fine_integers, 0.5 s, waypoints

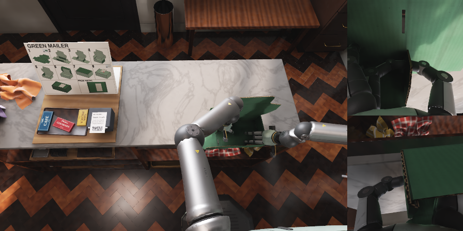R 526 -151 865, 35 10 -93, -5 99 9, 5, tips 0 -10 126, 23 85 142, 0 12 127, -23 79 144. L 575 81 867, 6 7 -100, 3 100 7, 0, tips 0 12 128, 23 -89 139, 0 -4 130, -23 -86 142. Base. Camera 200 338 1940, 40 -2 -92, -4 -100 1
52582,-15147,86474,-454,27820,1428,504,0,-1032,12647,2303,8514,14246,0,1242,12677,-2303,7868,14447,57460,8115,86731,480,30768,1121,0,0,1161,12807,2303,-8869,13905,0,-431,12965,-2303,-8561,14206,0,0,0

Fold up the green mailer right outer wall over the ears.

52544,-14841,85912,-356,28232,1198,0,0,-146,12278,2303,8961,14018,0,229,12260,-2303,7850,14426,57163,8542,85666,474,30754,1774,0,0,-361,11785,2303,-8263,14260,0,2095,10967,-2303,-8826,13972,-4,-3,0
